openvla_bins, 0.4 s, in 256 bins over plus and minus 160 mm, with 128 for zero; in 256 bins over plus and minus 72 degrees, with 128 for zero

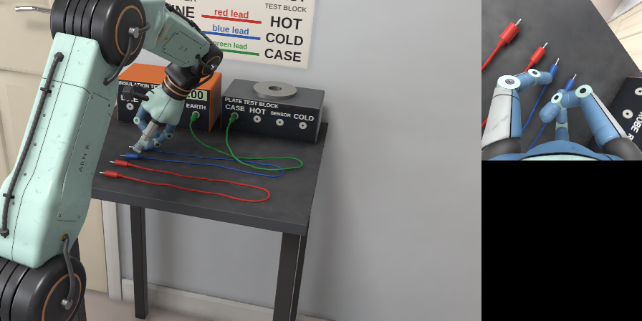R -224 -41 1185, -56 69 46, 5 -52 85, 30, tips 0 -25 140, -18 -10 95, -20 12 146. Camera 1366, 6 -88 -47

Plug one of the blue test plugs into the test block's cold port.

127 131 129 128 128 128 54 128 128 128 128 128 128 128 128 128
